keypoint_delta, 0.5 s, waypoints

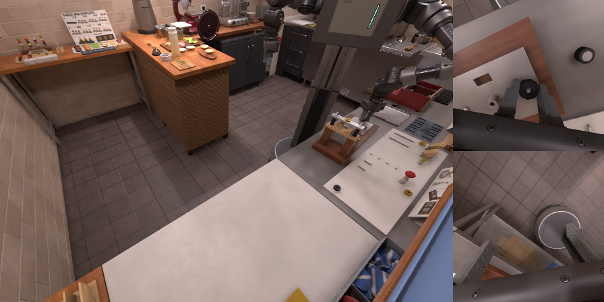R 219 395 1056, 0 100 0, 2 0 100, 110. L 828 663 933, 0 100 0, 100 0 6, 27. Base. Camera 1580, 0 71 70, 100 0 0

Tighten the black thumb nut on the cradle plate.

R500500500500499500499500500 L499500501509499507491499492 B500500500
